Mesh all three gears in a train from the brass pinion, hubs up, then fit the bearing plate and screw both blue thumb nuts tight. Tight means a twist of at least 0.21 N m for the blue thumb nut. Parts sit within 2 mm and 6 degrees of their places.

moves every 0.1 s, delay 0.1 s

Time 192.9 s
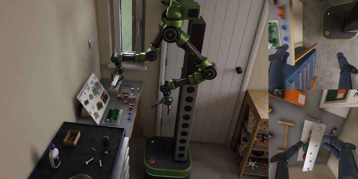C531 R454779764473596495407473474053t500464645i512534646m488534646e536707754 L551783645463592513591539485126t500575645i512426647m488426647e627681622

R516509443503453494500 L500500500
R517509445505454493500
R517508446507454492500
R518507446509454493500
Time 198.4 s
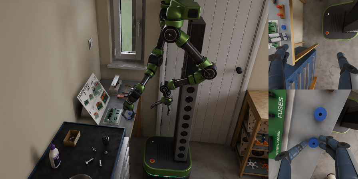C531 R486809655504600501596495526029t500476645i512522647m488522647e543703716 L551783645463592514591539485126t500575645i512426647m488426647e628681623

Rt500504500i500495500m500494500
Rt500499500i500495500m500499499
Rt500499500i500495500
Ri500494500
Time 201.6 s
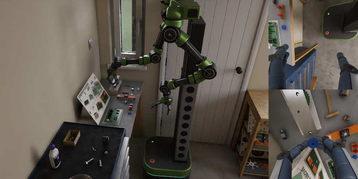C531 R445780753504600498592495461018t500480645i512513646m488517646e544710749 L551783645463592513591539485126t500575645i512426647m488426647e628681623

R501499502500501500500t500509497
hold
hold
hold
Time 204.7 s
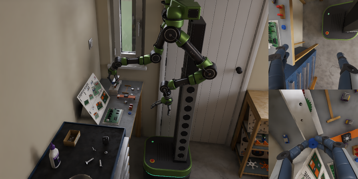C531 R446781758504600499591496460018t500480645i512512646m488517646e545710750 L551783645463592513591539485126t500575645i512426647m488426647e627681623

hold
hold
hold
Rt500508498i500495499m500490497
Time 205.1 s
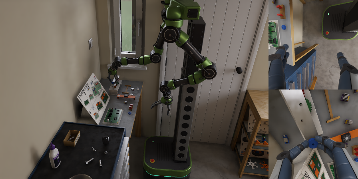C531 R446781758504600498591496460018t500480645i512513646m488517646e545710750 L551783645463592513591539485126t500575645i512426647m488426647e627681623

R501498501
hold
R502497502i500495498
R503499502
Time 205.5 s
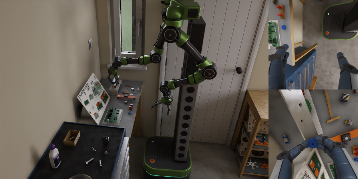C531 R446781758504600498591496460018t500479645i512513647m488517646e545710750 L551783645463592513591539485126t500575645i512426647m488426647e628681623

R502501502
R502504501
R501505501
R501507501
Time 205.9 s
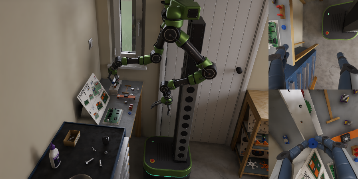C531 R447781758504600498591496460018t500479645i512513646m488517646e545710750 L551783645463592513591539485126t500575645i512426647m488426647e628681623

R501508501t500511496i500494497
R501506500t500509497i500495498m500491497
Ri500496498
R501502500t500510497i500494498m500489496
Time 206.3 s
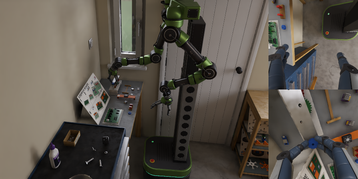C531 R446783758504600498592496460018t500480645i512512646m488517646e545710750 L551783645463592513591539485126t500575645i512426647m488426647e628681623

Rt500511496i500493497m500488495
Rt500513495i500492497m500487495
hold
Rt500513496
R501501500500503500500t500511497i500493498m500488496
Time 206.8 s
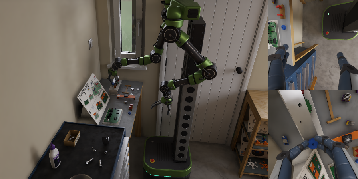C531 R446783758504600498592496460017t500480644i512512646m488517646e545710750 L551783645463592513591539485126t500575645i512426647m488426647e627681623

R501501500500510500500
R502501500500521500500t500510497i500495498m500489496
R502501500500535500500t500510497
R502502500500549499500m500490497
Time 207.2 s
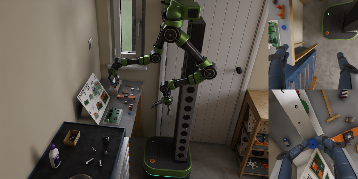C531 R447783758503600498585496448018t500480645i512512646m488517646e545710750 L551783645463592513591539485126t500575645i512426647m488426647e627681623

R502502499500561499500
R501502499501569500500t500509498i500496499
R501502499501574500500
R501501499501576500500
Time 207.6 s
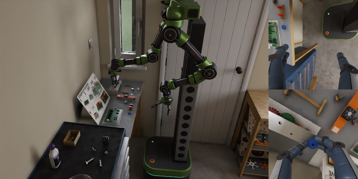C531 R447783758501600495527495404018t500480645i512512646m488517646e535707748 L551783645463592513591539485126t500575645i512426647m488426647e627681623

R500501499501576499500
R500501500501576499500
R499501500501576499500
R499501500501577499500
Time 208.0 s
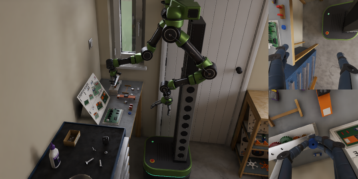C531 R447783757496600496447494415018t500480645i512512646m488517646e521701748 L551783645463592513591539485126t500575645i512426647m488426647e628681623

R499501501500577499500
R499501501499577498500
R499501502499576499500
R500501502499576499500
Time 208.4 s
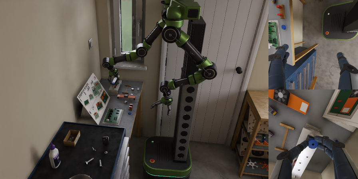C531 R446783756494600499404494473018t500480645i512512646m488517646e513696750 L551783645463592514591539485126t500575645i512426647m488426647e628681623

R500501503499576499500
R501501503499576499500
R501502503499577499500
R501502503499577500500
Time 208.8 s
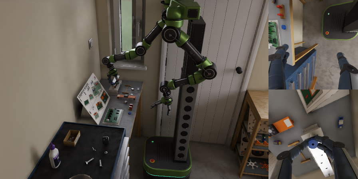C531 R445783756496600504421494561018t500479645i512512646m488517646e514696756 L551783645463592514591539485126t500575645i512426647m488426647e628681623

R501502503499577500500
R502502504498577500500
R503502503498577501500
R503502503499576501500
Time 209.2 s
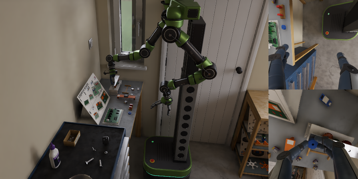C531 R445783757499600506482494598018t500479645i512512646m488516646e522701757 L551783645463592513591539485126t500575645i512426647m488426647e628681623

R504502502499576501500
R504502502499576501500
R505502501499577501500
R504502501499572501500
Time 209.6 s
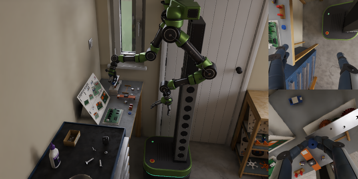C531 R445783758504600505561494579018t500479645i512512646m488516646e535707755 L551783645463592513591539485126t500575645i512426647m488426647e627681623

R504502501500564502500
R503502500500548502500
R502502500500530502500
hold
